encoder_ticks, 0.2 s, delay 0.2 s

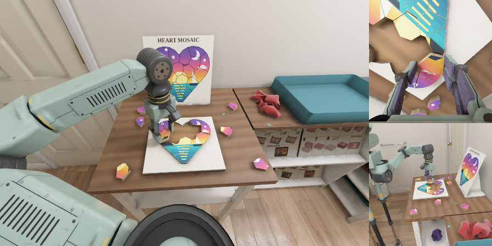R joints -71 104 71 125 67 97 84, 588 36 914, 0 1 -100, -62 78 1, 51. Torso joints 585. Base. Head -5 46. Camera 236 -7 1316, 69 -6 -72, -9 -100 0
1238,3235,2856,3468,2815,3153,3003,51,585,0,0,2048,1989,2570

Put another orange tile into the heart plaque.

1233,3239,2865,3471,2816,3142,3008,47,586,0,0,2048,1988,2570
